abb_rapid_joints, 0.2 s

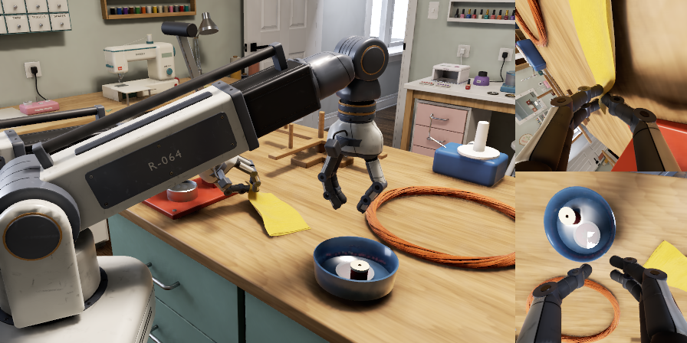R joints 68 108 91 0 -108 -121, 235 -622 1003, 0 -1 -100, 60 80 -1, 25, tips 0 -22 145, 12 20 147, -12 20 147. L joints -55 90 143 1 -41 -26, 477 -446 929, 43 -63 -65, 2 73 -69, 0, tips 0 8 146, 12 -5 147, -12 -5 147. Torso joints 578. Camera -485 -453 1346, 93 -1 -37, -1 -100 0
T_ROB_R: MoveAbsJ [67.6,108.4,90.6,-0.3,-107.9,-121.0], vmax, fine, tool0;
T_ROB_R: g_MoveTo 25.0;
T_ROB_R: Set_thumb [0.0,-21.8,145.5];
T_ROB_R: Set_index [11.5,20.1,146.8];
T_ROB_R: Set_middle [-11.5,20.5,146.8];
T_ROB_L: MoveAbsJ [-55.1,90.1,142.9,0.6,-40.8,-25.9], vmax, fine, tool0;
T_ROB_L: g_MoveTo 0.0;
T_ROB_L: Set_thumb [0.0,8.3,145.8];
T_ROB_L: Set_index [11.5,-4.9,147.2];
T_ROB_L: Set_middle [-11.5,-5.3,146.8];
Set_torso [578.0];

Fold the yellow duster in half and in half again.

T_ROB_R: g_MoveTo 25.6;
T_ROB_R: Set_thumb [0.0,-21.4,145.5];
T_ROB_R: Set_index [11.5,20.4,146.7];
T_ROB_R: Set_middle [-11.5,20.4,146.9];
T_ROB_L: MoveAbsJ [-55.1,89.3,131.8,2.8,-36.6,-36.4], vmax, fine, tool0;
T_ROB_L: Set_thumb [0.0,-1.4,141.2];
T_ROB_L: Set_index [11.5,3.2,143.7];
T_ROB_L: Set_middle [-11.5,1.3,143.4];
